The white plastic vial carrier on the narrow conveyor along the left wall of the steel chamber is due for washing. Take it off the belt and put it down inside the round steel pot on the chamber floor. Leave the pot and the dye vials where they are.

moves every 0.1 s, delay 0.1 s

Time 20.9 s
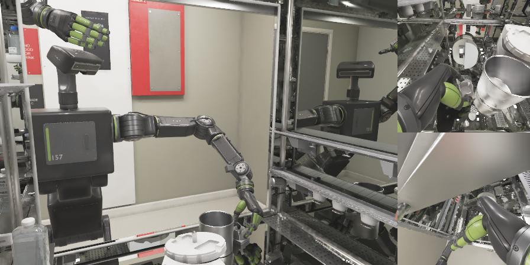C510 R431467460585532543539518410096t515488623i521606624m504606625r487607622l472604602e315480439 L532618467454579460434500575024t515481625i515427626m506456574r490460565l478461559e504548563

Lt500489498i501512497m500500497r500500497l501500497
Lt501487498
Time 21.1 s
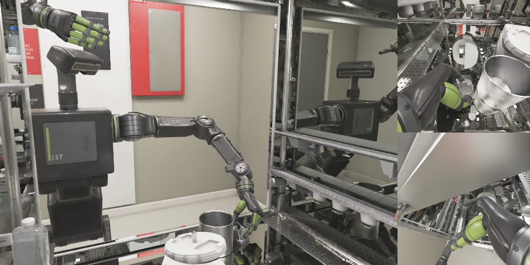C510 R431467460585532543539518410096t515488623i521606624m504606625r487607622l472604602e315480439 L532618467454579460434500575024t515481625i515428625m506456573r491460564l479461558e504548563

Lt501486498i501512498m500500497r500500497
L498497500m500500497r500500497l500500498
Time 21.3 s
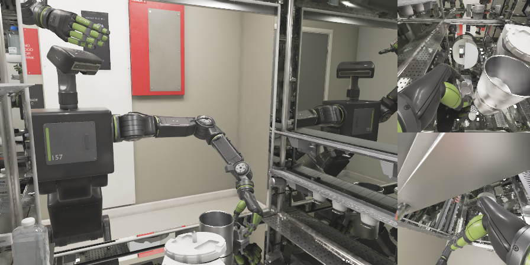C510 R431467460585532543539518410096t515488623i521606624m504606625r487607622l472604602e315480439 L532618467454579460434500575023t515481625i515428625m506456571r491460562l479461556e504548563

L499491500m500500497l500500498
L500484501502501499500i502513497m500500497r499500497l500499498
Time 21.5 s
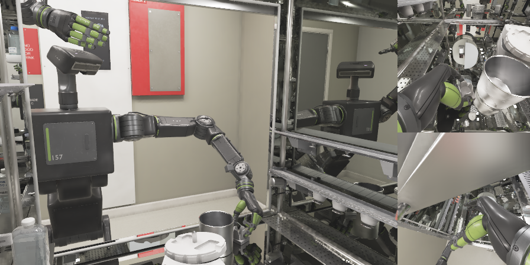C510 R431467460585532543539518410096t515488623i521606624m504606625r487607622l472604602e315480439 L532617467454579460434500575023t515480625i515428626m507456570r491460561l479461555e504548563

L500475501503501497500m500500497r499500497l501499498
L500469501504500497500
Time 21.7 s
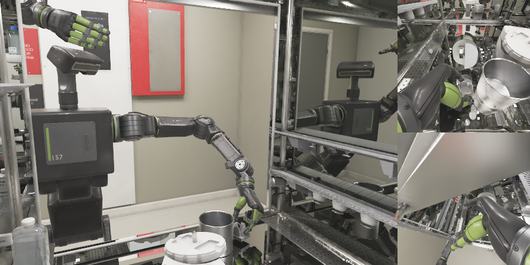C510 R431467460585532543539518410096t515488623i521606624m504606625r487607622l472604602e315480439 L532612467455581462435499576023t515480625i515428626m507456567r490460559l479460554e502548565

L501463501505500497500t501488497m500500497r500499498l500499498
L501458500506500496500
